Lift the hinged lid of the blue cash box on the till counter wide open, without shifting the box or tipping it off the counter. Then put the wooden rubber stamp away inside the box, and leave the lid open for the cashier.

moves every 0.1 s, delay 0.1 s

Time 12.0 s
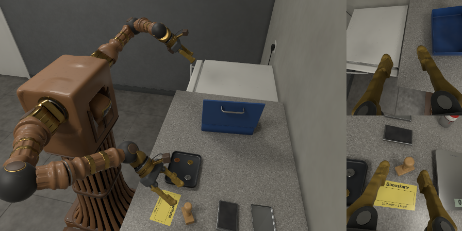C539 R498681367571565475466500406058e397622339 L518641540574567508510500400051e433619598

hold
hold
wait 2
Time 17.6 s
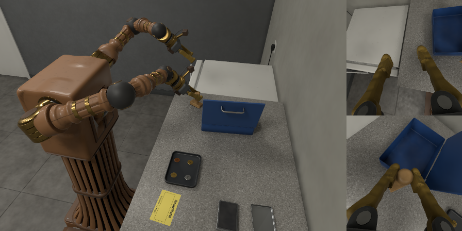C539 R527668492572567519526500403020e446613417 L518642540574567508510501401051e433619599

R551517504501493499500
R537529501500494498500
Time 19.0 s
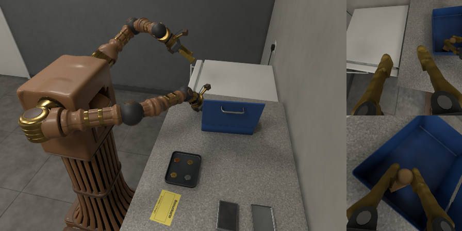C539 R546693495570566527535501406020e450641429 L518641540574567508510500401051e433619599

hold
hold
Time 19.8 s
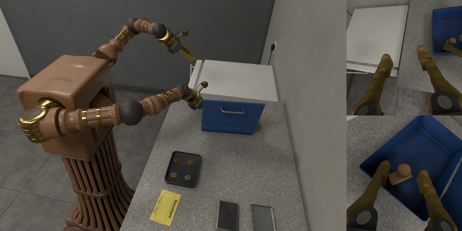C539 R541687493570566527535500406059e451636423 L518642540574567508510501401051e433619599

R449457487500500500506
R445459487
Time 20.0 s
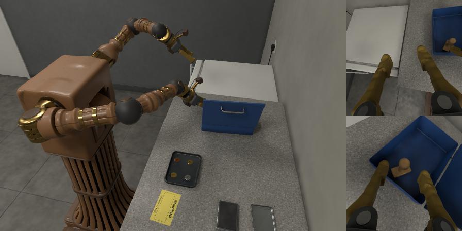C539 R534680490571565527535500406063e451629416 L518642540574567508510500401051e433619599

R443463487
R449468489
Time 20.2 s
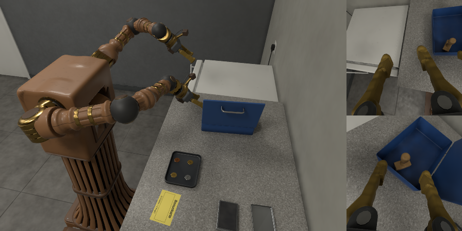C539 R525673488571565527536500407066e449622410 L518642540574567508510500401051e433619599

R458475491
R473484495
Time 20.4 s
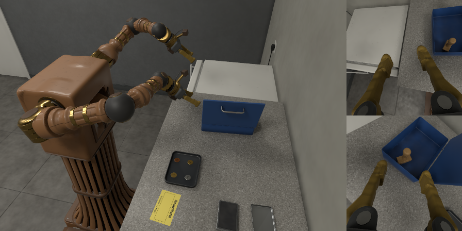C539 R519669487571565527536500407066e447616405 L518642540574567508510500401051e433619599

R485492498
hold
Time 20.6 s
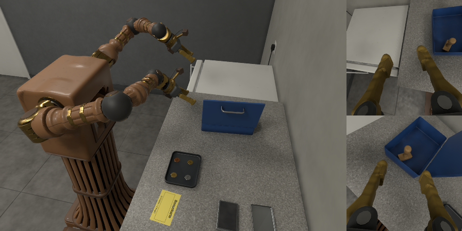C539 R513666485571565527536500407066e446613402 L518642540574567508510500401051e433619599

hold
hold
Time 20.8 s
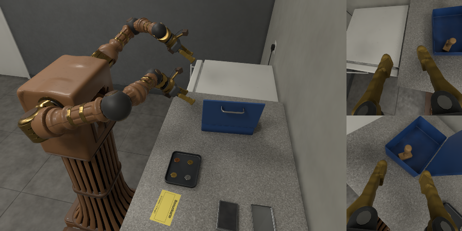C539 R513665485571565527536500407066e446613402 L518642540574567508510500401051e433619599

hold
hold
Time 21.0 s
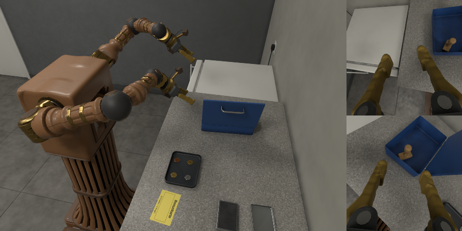C539 R513665485571566527536500407066e446613402 L518642540574567508510501401051e433619599

hold
hold
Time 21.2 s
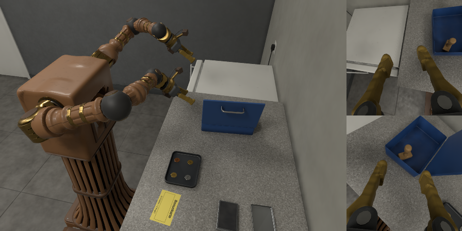C539 R513665485571566527536500407066e446613402 L518642540574567508510501401051e433619599

hold
hold
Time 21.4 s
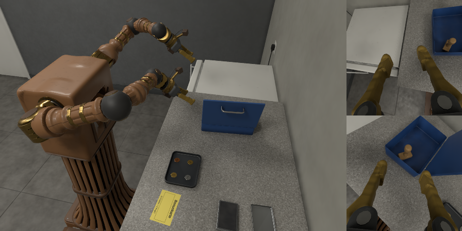C539 R513665485571566527536500407066e446613402 L518642540574567508510501401051e433619599

hold
hold
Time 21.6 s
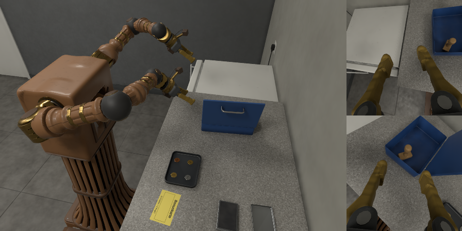C539 R513665485571566527536500407066e446613402 L518642540574567508510501401051e433619599

hold
hold
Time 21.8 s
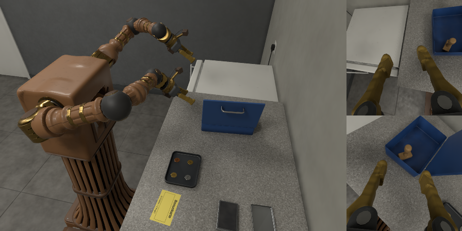C539 R513665485571566527536500407066e446613402 L518642540574567508510501401051e433619599

hold
hold
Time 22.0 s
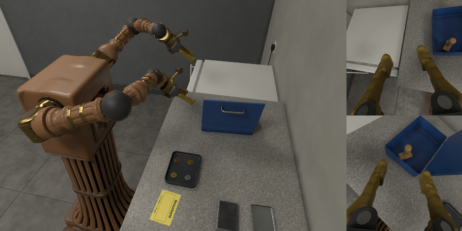C539 R513665485571566527536500407066e446613402 L518642540574567508510501401051e433619599

done
